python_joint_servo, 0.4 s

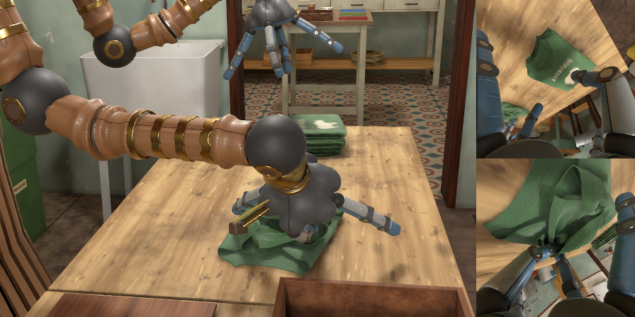R joints 12 17 13 76 41 -95 -92, 689 -265 47, 23 67 -71, 23 67 71, 0, tips 0 -11 182, 136 0 165, 0 8 183, -136 0 166. L joints 18 16 -8 109 16 -114 -103, 656 288 202, 21 -18 -96, 20 97 -14, 89, tips 0 54 179, 144 0 159, 0 -54 179, -146 0 158. Torso joints 513. Camera 611 -1205 500, -5 94 -34, 100 4 -3
right.servo_j([0.202, 0.290, 0.232, 1.330, 0.719, -1.663, -1.614])
right.gripper.move(0.000)
right.move_thumb(0.000, -0.011, 0.182)
right.move_index(0.136, 0.000, 0.165)
right.move_middle(0.000, 0.008, 0.183)
right.move_ring(-0.136, 0.000, 0.166)
left.servo_j([0.308, 0.276, -0.139, 1.911, 0.279, -1.988, -1.790])
left.gripper.move(0.089)
left.move_thumb(0.000, 0.054, 0.179)
left.move_index(0.144, 0.000, 0.159)
left.move_middle(0.000, -0.054, 0.179)
left.move_ring(-0.146, 0.000, 0.158)
torso.move(0.513)

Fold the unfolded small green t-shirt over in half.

right.servo_j([0.219, 0.296, 0.237, 1.329, 0.716, -1.682, -1.626])
right.move_thumb(0.000, 0.023, 0.159)
right.move_index(0.124, 0.000, 0.172)
right.move_middle(0.000, -0.039, 0.148)
right.move_ring(-0.124, 0.000, 0.173)
left.move_index(0.147, 0.000, 0.157)
left.move_middle(0.000, -0.055, 0.178)
left.move_ring(-0.146, 0.000, 0.157)
